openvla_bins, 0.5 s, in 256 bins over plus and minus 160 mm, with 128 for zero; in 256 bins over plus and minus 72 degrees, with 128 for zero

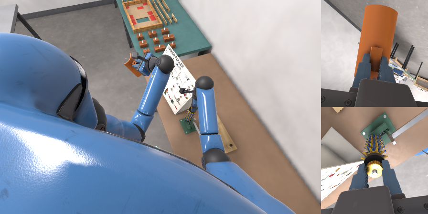R 193 1 819, 0 45 89, -12 89 -45, 28. L -123 -220 725, -63 -23 74, -44 89 -10, 17. Base. Camera 1747, 0 -45 -89

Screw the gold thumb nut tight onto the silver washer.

128 129 131 128 165 202 60 128 128 128 128 128 128 26 128 128 128
